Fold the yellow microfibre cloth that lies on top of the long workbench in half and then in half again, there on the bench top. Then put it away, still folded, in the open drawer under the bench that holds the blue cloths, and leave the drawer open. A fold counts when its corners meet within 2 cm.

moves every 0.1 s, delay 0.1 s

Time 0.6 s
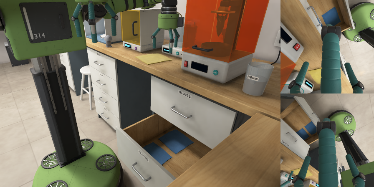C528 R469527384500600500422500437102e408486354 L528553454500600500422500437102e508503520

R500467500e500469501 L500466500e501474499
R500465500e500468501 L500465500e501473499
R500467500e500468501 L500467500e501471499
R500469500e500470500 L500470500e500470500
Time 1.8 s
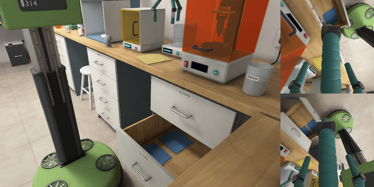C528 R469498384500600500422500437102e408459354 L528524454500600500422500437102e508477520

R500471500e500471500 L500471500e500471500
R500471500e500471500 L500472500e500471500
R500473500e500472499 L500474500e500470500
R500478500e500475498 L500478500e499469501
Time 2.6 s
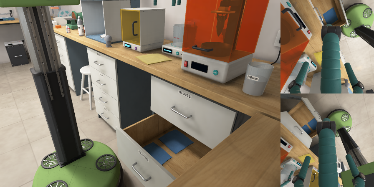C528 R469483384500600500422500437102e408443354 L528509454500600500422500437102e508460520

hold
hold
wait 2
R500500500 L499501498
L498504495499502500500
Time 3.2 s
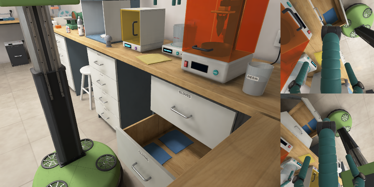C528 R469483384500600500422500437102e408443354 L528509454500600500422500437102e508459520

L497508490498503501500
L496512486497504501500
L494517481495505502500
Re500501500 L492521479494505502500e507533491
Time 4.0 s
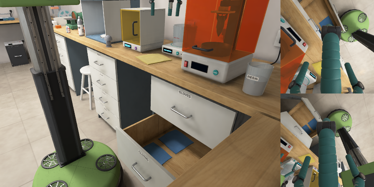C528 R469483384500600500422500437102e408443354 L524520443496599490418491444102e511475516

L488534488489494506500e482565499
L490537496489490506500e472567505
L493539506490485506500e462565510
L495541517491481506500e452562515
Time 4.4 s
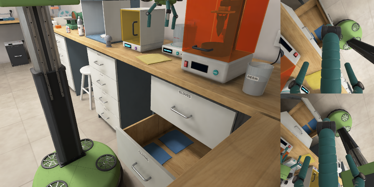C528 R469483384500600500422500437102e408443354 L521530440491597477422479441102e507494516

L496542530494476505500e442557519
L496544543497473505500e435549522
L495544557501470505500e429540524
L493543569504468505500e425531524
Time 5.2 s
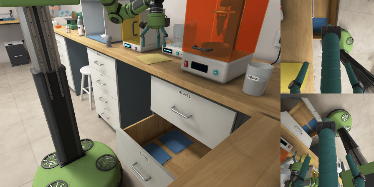C528 R469483384500600500422500437102e408443354 L517555469497596472467472410102e467521528

L472518588516473502500e436492515
L471512581516476502500e444489511
L472507571515480502500e453487508
L476503559513484502500e463488506
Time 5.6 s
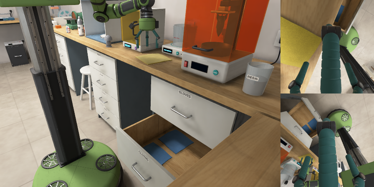C528 R469483384500600500422500437102e408443354 L507562500501599489501489401102e445520532

L480501545510488502500
L487499530507492501500
L493499516
hold
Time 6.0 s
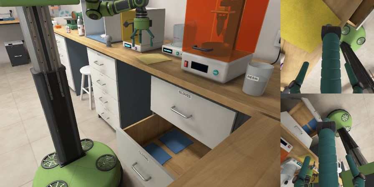C528 R469483384500600500422500437102e408443354 L500562514500600499514499401102e435517534

L499500501
hold
hold
L506505504500502500497
L515510508500504500489
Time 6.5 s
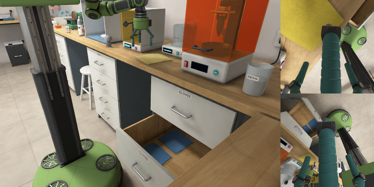C528 R469483384500600500422500437102e408443354 L500562515500600500515500401102e434516534

L527518515500508500500
L537524519500510500496
L541531522500512500500
L540535521500512500500
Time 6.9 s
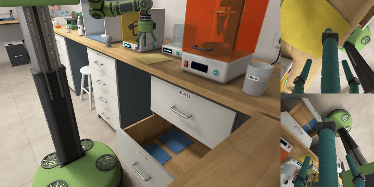C528 R469483384500600500422500437102e408443354 L508568519500600500507500400087e439516535

L531534517500510500500
L521529512500507499500
L511519507501504499500
hold
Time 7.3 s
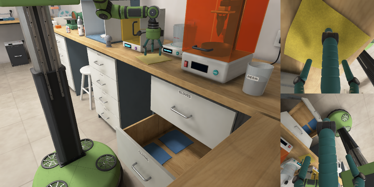C528 R469483384500600500422500437102e408443354 L518578525499600500497500400087e448517535

hold
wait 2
L500501500
L500504500
L500506500
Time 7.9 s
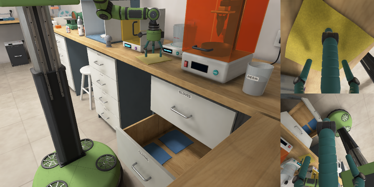C528 R469483384500600500422500437102e408443354 L518580525500600500495500400087e449517535

L500508500
L500508500
L500508500
L500508500
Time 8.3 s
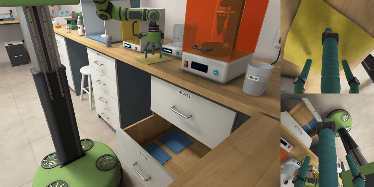C528 R469483384500600500422500437102e408443354 L518582525500600500495500400087e449518534

L500508500
L500508500
L500508500
L500500500
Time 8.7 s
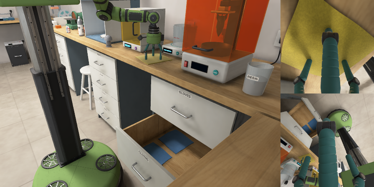C528 R469483384500600500422500437102e408443354 L518584525500600501495501400087e449518534

hold
hold
hold
hold
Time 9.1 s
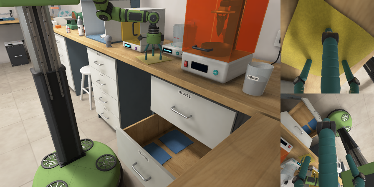C528 R469483384500600500422500437102e408443354 L518584525500600500495500400087e449518534

hold
L500501499
L501501493500498500500
L502501486500495500500
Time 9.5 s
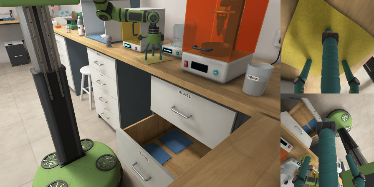C528 R469483384500600500422500437102e408443354 L518584525500600500496500400087e449518534

L503501479499493500500
L503501475500492500500
L504501474500492500500
L504501474500491500500
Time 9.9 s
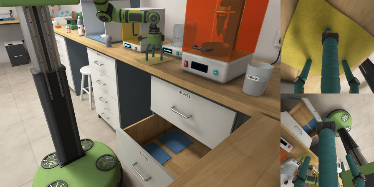C528 R469483384500600500422500437102e408443354 L519584521500600500501500400087e450520532

L504501474500491500500
L504501475500491500500
L503500479500493500500
L502498484
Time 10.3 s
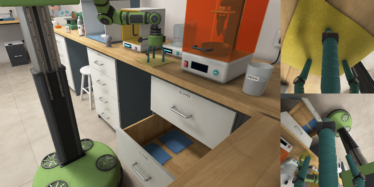C528 R469483384500600500422500437102e408443354 L520584513500600500511500401087e452523529

L501493491
L502487497500499501490
L508480505499499501490
L516475512498500502465
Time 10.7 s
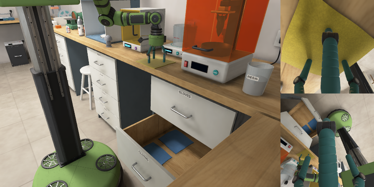C528 R469483384500600500422500437102e408443354 L521582509500600500515500401087e453525527

L524475520497500503500
L529477524496500504478
L528482523497500504500
L523487518497500503500
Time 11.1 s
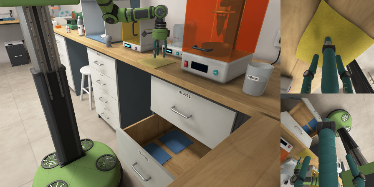C528 R469483384500600500422500437102e408443354 L527575514497600498515498401043e460521529

L514492511
hold
L502498502
hold
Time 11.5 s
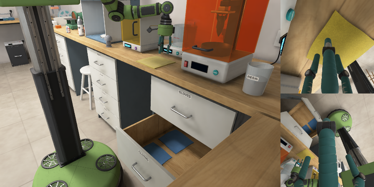C528 R469483384500600500422500437102e408443354 L532572518495600495515496401042e466519530

hold
hold
L505505504500500501500
L510511508
L516517513499500502500
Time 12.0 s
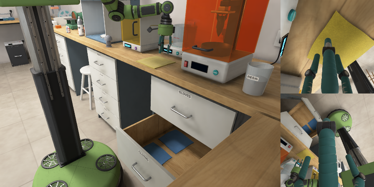C528 R469483384500600500422500437102e408443354 L533572519495600495515496401042e466519530

L518521515499500502500
L516520513499500502500
L511519509
L506517504
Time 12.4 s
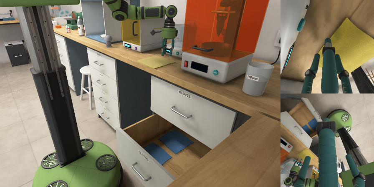C528 R469483384500600500422500437102e408443354 L538577523492599494515495401042e472518529

L502515502
L501511500
hold
hold
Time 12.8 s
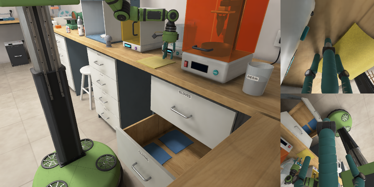C528 R469483384500600500422500437102e408443354 L539582524492599494515495401042e474518527

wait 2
L500502500
L500503500500501500500
hold
L500504500500501501492
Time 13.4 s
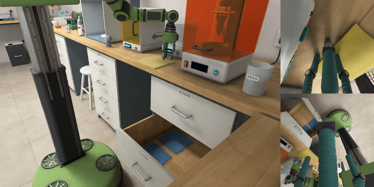C528 R469483384500600500422500437102e408443354 L539583524492599494515495401042e474518527

L498504499
L497503498499501502490
L495503497499500502491
L493503496499500502490
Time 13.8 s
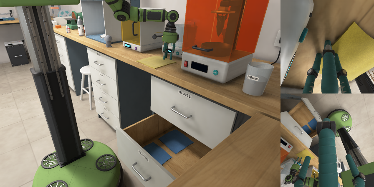C528 R469483384500600500422500437102e408443354 L539583523492599494514495401030e474518527

L493503496499500502490
L493503496499500502490
L493503497498500503493
L493503497498500503493
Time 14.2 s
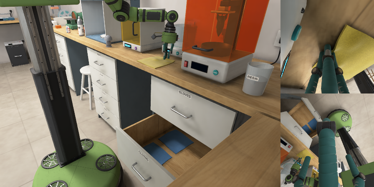C528 R469483384500600500422500437102e408443354 L537583522490599492514494401011e474519527

L494503497498500503495
L496503498499500502495
L497503499499500501495
hold
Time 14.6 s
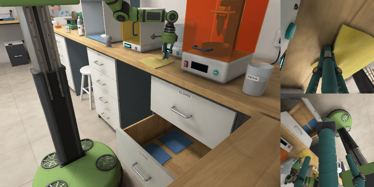C528 R469483384500600500422500437102e408443354 L536583521488599491514492401008e474519527

hold
hold
L497500499502500498500
L496497498504499496500
L494492496507499491500
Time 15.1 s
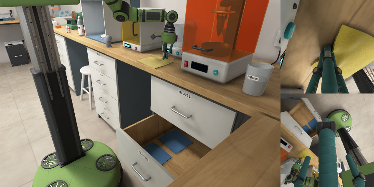C528 R469483384500600500422500437102e408443354 L536583521489599491514493401008e473519527

L492487495510500488500
L489482492512500484500
L486478490514500483500
L483477487514500482500
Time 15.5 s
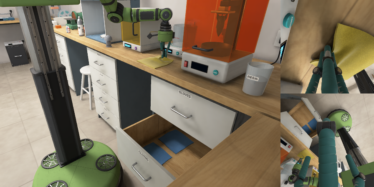C528 R469483384500600500422500437102e408443354 L533579519502600502514502401008e465520529

L480477484514500481500
L476479481514500481500
L473482479514500481500
L471487477514500481500
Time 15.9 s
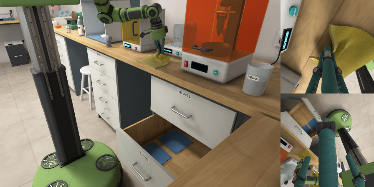C528 R469483384500600500422500437102e408443354 L527572514522596518515515402008e452522530

L470492476514499481500
L470498476513499482500
L473502478512500483500
L478505482510500486500
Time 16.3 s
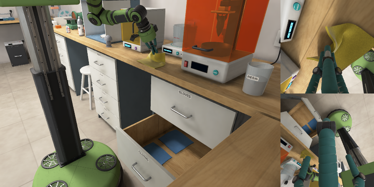C528 R469483384500600500422500437102e408443354 L518570507540586532520526406008e439524528

L483505486508500490500e480503491
L490503491505500494500
hold
hold
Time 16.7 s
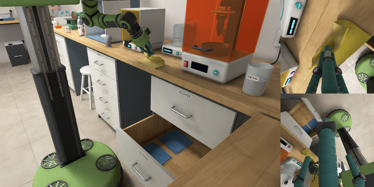C528 R469483384500600500422500437102e408443354 L513571503549578539523532408008e431525525

hold
hold
hold
L498503499501500498500
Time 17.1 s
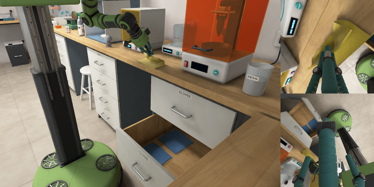C528 R469483384500600500422500437102e408443354 L513571502549578540523532408008e431525524

L495505497503500496500
L492510495505500493500
L490512493506500490500
L490515493507500489500
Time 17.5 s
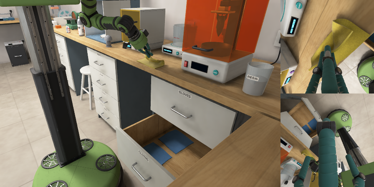C528 R469483384500600500422500437102e408443354 L511573502552574542525534409008e429525523

L491516492507500489500
L492515494507500491500
L494512495505500493500
L496508497
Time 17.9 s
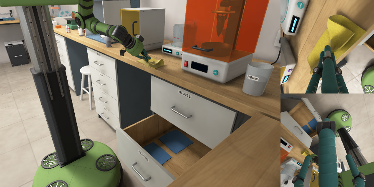C528 R469483384500600500422500437102e408443354 L508578499560564548529538412008e424527519

L498504499502501498500
hold
hold
L500500500500500500500
